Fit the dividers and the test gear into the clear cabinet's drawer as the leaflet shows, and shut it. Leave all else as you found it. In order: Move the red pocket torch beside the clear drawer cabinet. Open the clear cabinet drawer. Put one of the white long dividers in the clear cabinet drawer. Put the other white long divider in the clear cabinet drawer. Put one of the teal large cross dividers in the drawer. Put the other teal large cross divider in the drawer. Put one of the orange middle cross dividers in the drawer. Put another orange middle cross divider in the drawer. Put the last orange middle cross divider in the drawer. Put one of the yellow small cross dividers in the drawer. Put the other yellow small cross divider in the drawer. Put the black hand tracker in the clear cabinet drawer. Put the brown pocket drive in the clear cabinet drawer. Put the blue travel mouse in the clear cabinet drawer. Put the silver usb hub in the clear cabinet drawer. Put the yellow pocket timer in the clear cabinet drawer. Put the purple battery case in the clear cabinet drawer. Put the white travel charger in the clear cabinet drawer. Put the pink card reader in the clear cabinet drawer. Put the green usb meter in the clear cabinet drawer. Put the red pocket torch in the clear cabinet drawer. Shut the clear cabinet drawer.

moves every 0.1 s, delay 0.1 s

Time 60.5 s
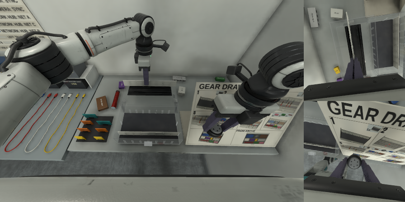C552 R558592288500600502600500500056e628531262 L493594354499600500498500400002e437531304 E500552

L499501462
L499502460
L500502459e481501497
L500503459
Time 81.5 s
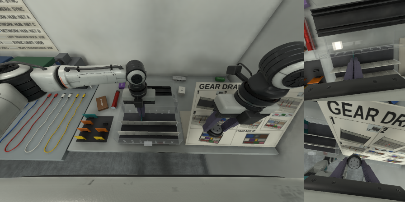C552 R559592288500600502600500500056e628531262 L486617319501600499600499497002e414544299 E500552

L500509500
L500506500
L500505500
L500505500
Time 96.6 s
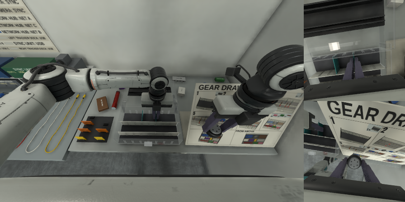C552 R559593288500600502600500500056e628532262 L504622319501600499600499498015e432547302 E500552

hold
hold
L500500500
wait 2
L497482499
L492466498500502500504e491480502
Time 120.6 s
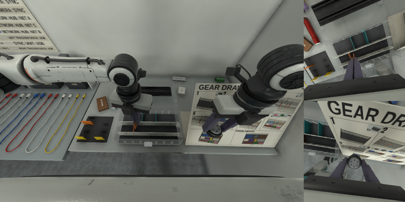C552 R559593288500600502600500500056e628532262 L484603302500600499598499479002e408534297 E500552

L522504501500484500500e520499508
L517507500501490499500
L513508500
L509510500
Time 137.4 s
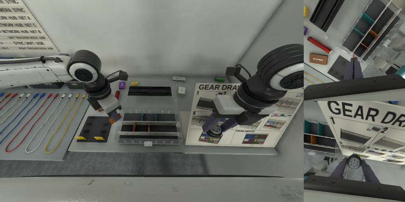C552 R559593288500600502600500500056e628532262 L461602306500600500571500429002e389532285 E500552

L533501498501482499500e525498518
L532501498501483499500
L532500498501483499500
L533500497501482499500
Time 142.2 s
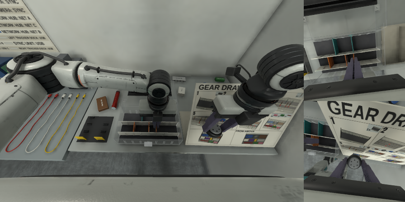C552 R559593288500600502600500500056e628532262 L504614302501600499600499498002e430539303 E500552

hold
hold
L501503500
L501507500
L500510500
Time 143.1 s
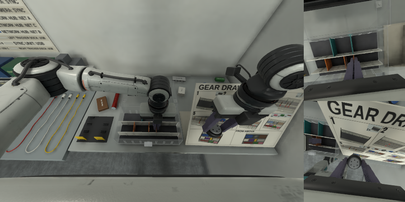C552 R559593288500600502600500500056e628532262 L505619302501600499600499498002e431542303 E500552

L500507500
L500505500
L500505500
hold
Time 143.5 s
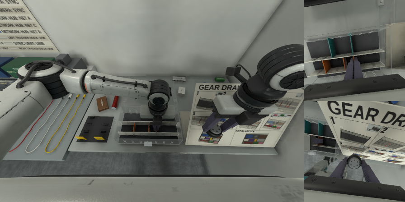C552 R559593288500600502600500500056e628532262 L505622302501600499600499498002e431544303 E500552

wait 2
L500504500
L500502499500500500515
L500502499500500500511
hold
L500500500
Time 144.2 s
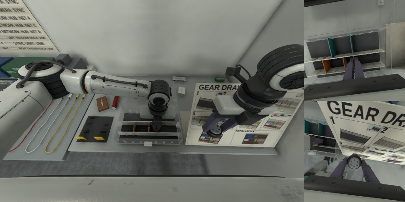C552 R559593288500600502600500500056e628532262 L505622302501600499600499498016e431544303 E500552

hold
hold
hold
L497482500e496488501
L493467500500501500504
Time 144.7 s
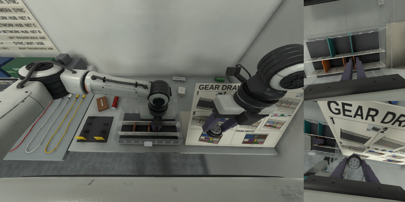C552 R559593288500600502600500500056e628532262 L505622302501600499600499498013e431544303 E500552

L485470499500506500500
L476481497500511500500
L471488496500513500500
L469491495500513501500
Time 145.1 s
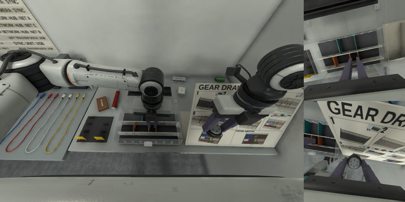C552 R559593288500600502600500500056e628532262 L498611302501600499599499489017e423537302 E500552

L468492495499514501500
L469493496499514500500
L470494496500513500500e471492488
L471495495500514501500
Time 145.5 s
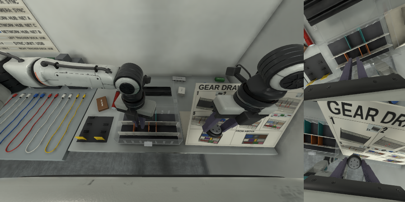C552 R559593288500600502600500500056e628532262 L484607300501600499595498468017e409535298 E500552

L474496495500515501500
L478498495499516501500
L481500496499517501500
L482501496500517500500
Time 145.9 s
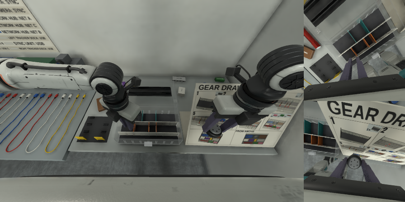C552 R559593288500600502600500500056e628532262 L473605298501600499585499447017e398533292 E500552

L483501495500516500500
L483501495500516500500
L483501495500517501500
L483501495500517501500
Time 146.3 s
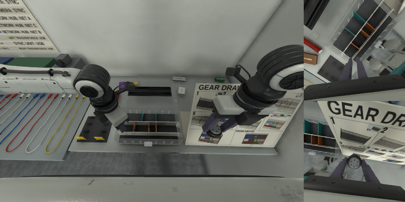C552 R559593288500600502600500500056e628532262 L466606296501600499569499427017e390533287 E500552

L483501496500517500500
L483501495500517500500
L482501495500516500500
L482501495500517500500
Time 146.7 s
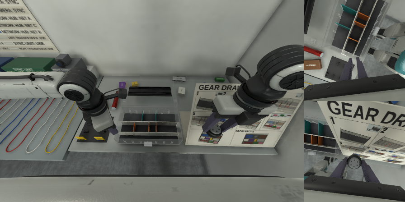C552 R559593288500600502600500500056e628532262 L459606293500600499547499412017e384534280 E500552

L483501495500517501500
L483502495500517501500
L480503496500517500500
L478506497500516500500
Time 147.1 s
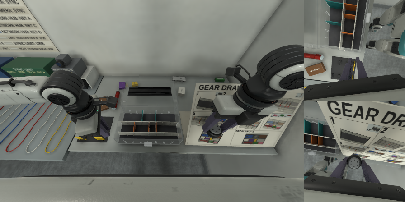C552 R559593288500600502600500500056e628532262 L451606291499600499523499403017e377534273 E500552

L476512498500515501500
L477518499500513501500
L482522500500507500500
L489524500500502500500
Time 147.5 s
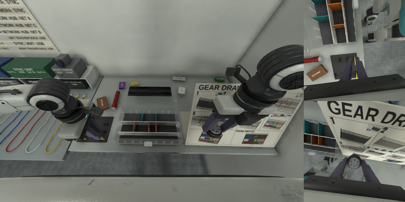C552 R559593288500600502600500500056e628532262 L442610290499600499502499400017e370536262 E500552

L495518500
L499511500
L500509500
L500509500
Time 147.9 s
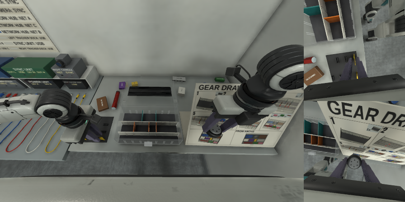C552 R559593288500600502600500500056e628532262 L438620290499600499498499400017e369538260 E500552

L500508500
L500507500
L500504500
hold
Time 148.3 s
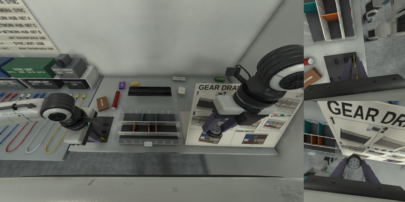C552 R559593288500600502600500500056e628532262 L438623290499600499498499400017e370540260 E500552

hold
L500500500500500500483
hold
hold
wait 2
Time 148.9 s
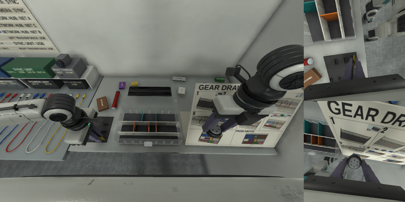C552 R559593288500600502600500500056e628532262 L438624290499600499498499400009e370540260 E500552

hold
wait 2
L500493500
L501486500e499492500
L503480500500496500500
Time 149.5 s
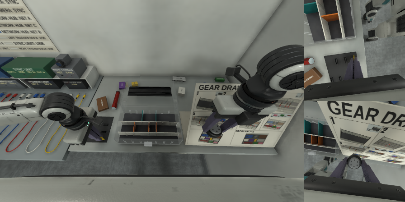C552 R559593288500600502600500500056e628532262 L438622290499600499498499400002e370540260 E500552

L505477500500492500500
L507478500500490500500
L508480500499489500500
L510483500499488500500
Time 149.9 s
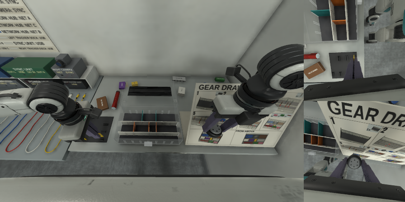C552 R559593288500600502600500500056e628532262 L440612290499600500510500401002e370536261 E500552

L511486501500486500500
L512490501500485500500
L513492500500485500500
Re499500500 L513493501500485500500e509494514
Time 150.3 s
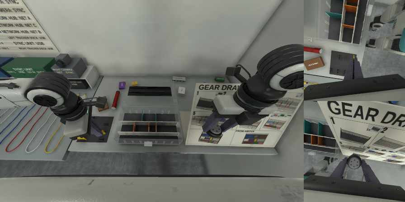C552 R559593288500600502600500500056e628532262 L445606290499600499532499405002e373534266 E500552

L513493501500485500500
L514493501499485500500
R500499500 L516494500500485499500
L519497500500484499500
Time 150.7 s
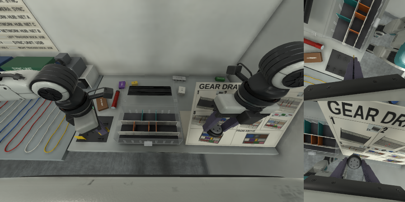C552 R559592288500600502600500500056e628531262 L451602291499600499553499415002e377531273 E500552

L522499501500483500500
L524500501500483500500
L526500501500483499500
L527500501500482499500
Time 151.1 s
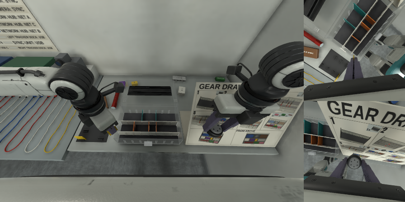C552 R559592288500600502600500500056e628531262 L461601291500600499573499431002e385531281 E500552

L527501500500482500500
L526501500500483500500
L526501501500483499500
L527501501500483499500
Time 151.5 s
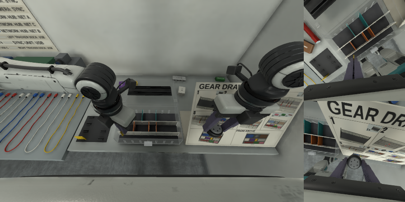C552 R559592288500600502600500500056e628531262 L472602291500600499589499454002e396531291 E500552

L527501501500483500500e528497515
L527501501500482500500
L527501500500482499500
L524502500500483499500
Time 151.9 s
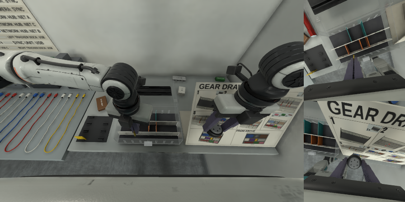C552 R559592288500600502600500500056e628531262 L484602292500600499598500479002e408530297 E500552

L521503500500484499500
L518506499500490500500
L514508499
L509509499
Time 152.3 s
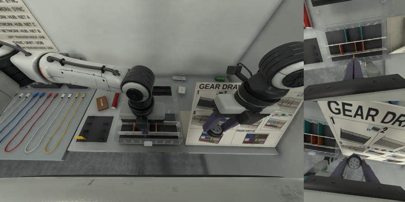C552 R559592288500600502600500500056e628531262 L493604291500600498600500498002e418532301 E500552

L505509499501500499500
L503509499
L502509499
L501508500
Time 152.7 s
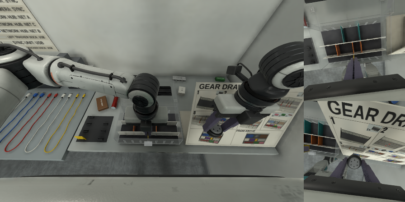C552 R559592288500600502600500500056e628531262 L495608291501600499600499498002e421534302 E500552

L500506500
L500503500
hold
hold
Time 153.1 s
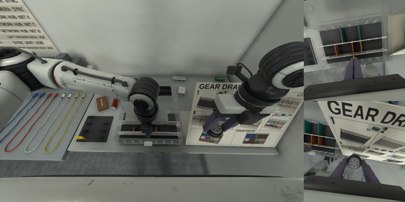C552 R559592288500600502600500500056e628531262 L495611291501600499600499498002e422536302 E500552

L500501499
L500501498
L500501498
L499501498
L500502499
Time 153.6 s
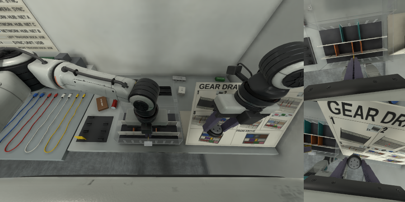C552 R559592288500600502600500500056e628531262 L495611290501600499600499498002e422536302 E500552

L500502500
L500502500
L500502500
hold
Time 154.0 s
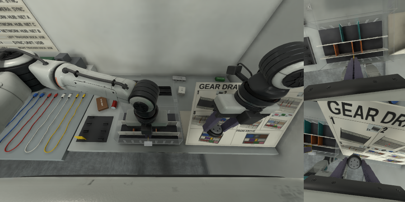C552 R559592288500600502600500500056e628531262 L495612290501600499600499498002e422536302 E500552

L500501500
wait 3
L500501500
hold
L499501500
hold
hold
